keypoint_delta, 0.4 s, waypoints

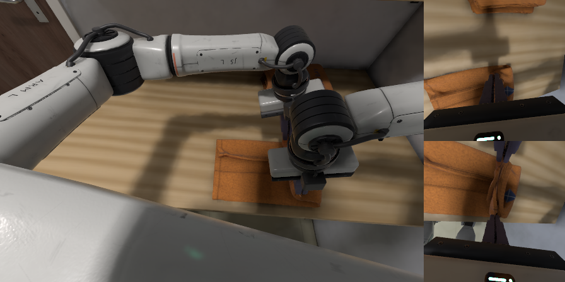R 212 423 138, 30 95 -2, 95 -31 -4, 2. L 216 423 294, 31 95 -2, 95 -31 -4, 4. Base. Head 14 57. Camera 1287, 0 84 54, 100 0 0

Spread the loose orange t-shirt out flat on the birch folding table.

R506500494506499499497501499 L510500494497500498505498498 B500500508 E500499
